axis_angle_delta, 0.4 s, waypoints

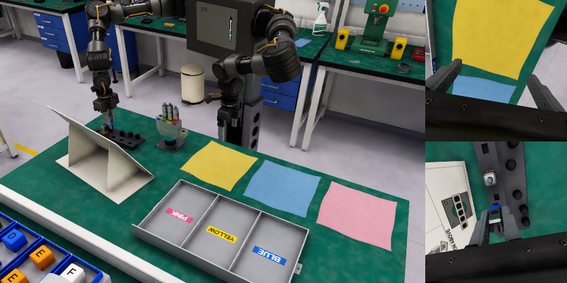R 546 -287 118, 1 0 -100, -98 -18 -1, 21. L 351 237 182, 0 0 -100, -98 -18 0, 110. Base. Camera 1250 853 924, -64 -49 -59, -62 79 1

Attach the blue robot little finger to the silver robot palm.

right position: -0.3 0.3 7.1; rotation: -0.12 0.99 0.06 0.2; gripper: 0.0
left position: 0.0 0.0 0.0
